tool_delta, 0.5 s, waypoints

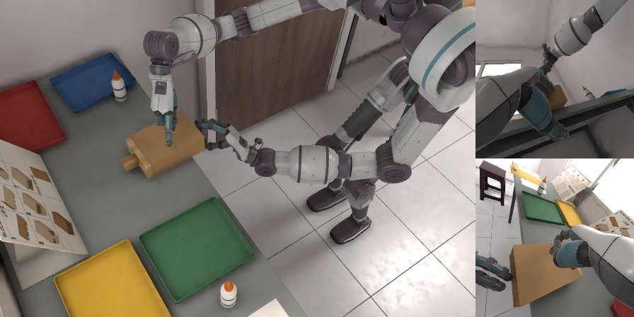R -189 1138 963, -1 100 -1, -8 -1 -100, 0, tips 45 96 117, 40 136 149, 7 50 80. L -83 1272 1021, -98 14 12, 14 99 -2, 99, tips 21 2 154, 30 -118 155, 6 -118 155. Base. Camera 2030, 3 81 59, 100 -3 0

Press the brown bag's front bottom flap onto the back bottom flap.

R414589509499496439500t500500500i500500500m500500500 L498500502500500500501t500500500i500500500m500499500 B500500500
